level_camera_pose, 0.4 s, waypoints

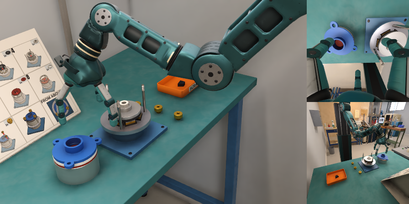R -184 488 798, 1 100 1, 93 -1 37, 130, tips 0 -73 153, 63 37 153, -64 37 153. Base. Camera 1494, -3 51 86, 100 6 0
R454622450501600501593499537130t500500500i500500500m500500500 B500500500

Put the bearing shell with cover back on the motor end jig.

R443628437500600500588500547131i501501500
